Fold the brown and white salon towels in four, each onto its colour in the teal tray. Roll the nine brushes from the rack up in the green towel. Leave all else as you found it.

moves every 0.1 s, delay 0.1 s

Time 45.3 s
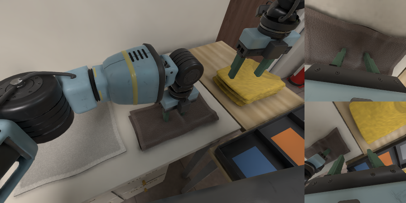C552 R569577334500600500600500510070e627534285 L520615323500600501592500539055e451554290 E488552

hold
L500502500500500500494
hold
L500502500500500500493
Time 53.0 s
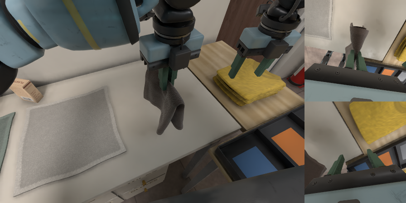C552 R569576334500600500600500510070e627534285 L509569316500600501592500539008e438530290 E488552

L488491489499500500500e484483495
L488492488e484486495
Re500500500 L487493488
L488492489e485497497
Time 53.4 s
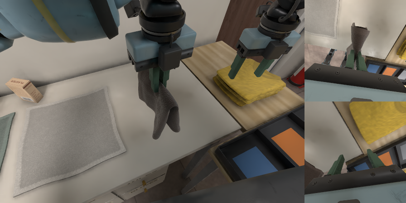C552 R569576334500600500600500510070e627533285 L504565311500600500592500539008e432524288 E488552

L493494493
L497502497
R500499501
hold
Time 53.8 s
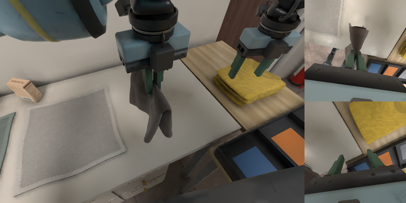C552 R569576334500600500600500510070e627534285 L501564308500600500592500539008e428524288 E488552

hold
hold
hold
hold
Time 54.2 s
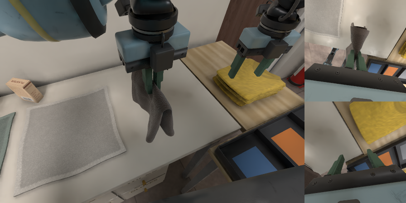C552 R569576334500600500600500510070e627534285 L501564309500600500592500539008e428524288 E488552

hold
hold
hold
hold
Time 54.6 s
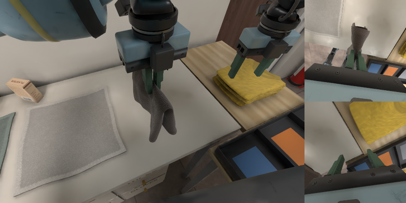C552 R569576334500600500600500510070e627534285 L501564309500600500592500539008e428524288 E488552

hold
hold
hold
hold
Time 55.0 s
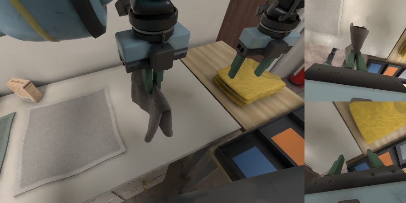C552 R569576334500600500600500510070e627534285 L501564309500600500592500539008e428524288 E488552

hold
hold
hold
hold
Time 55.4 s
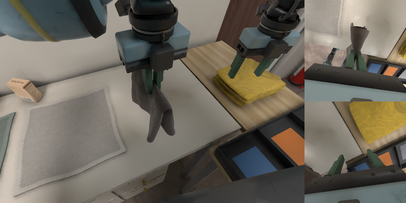C552 R569576334500600500600500510070e627534285 L501564309500600500592500539008e428524288 E488552

hold
hold
hold
hold
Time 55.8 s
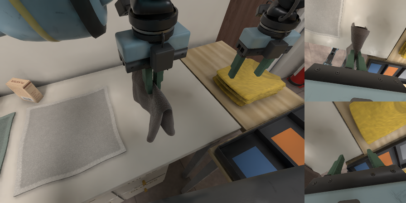C552 R569576334500600500600500510070e627534285 L501564309500600500592500539008e428524288 E488552

hold
hold
hold
hold
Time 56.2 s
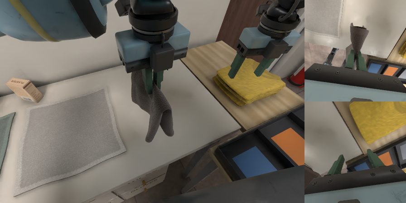C552 R569576334500600500600500510070e627534285 L501564309500600500592500539008e428524288 E488552

hold
hold
hold
hold
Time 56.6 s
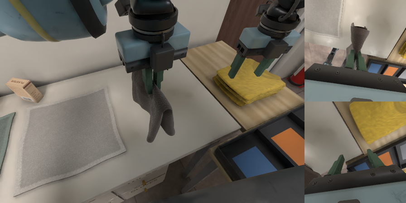C552 R569576334500600500600500510070e627534285 L501564309500600500592500539008e428524288 E488552

hold
hold
hold
hold
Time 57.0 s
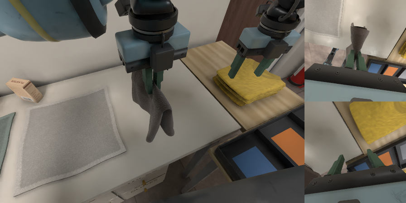C552 R569576334500600500600500510070e627534285 L501564309500600500592500539008e428524288 E488552

hold
R498498496500505500503 L489498495500501500500
R497496492500510500496 L478497490
R496495491500511500500 L473497488500502499500
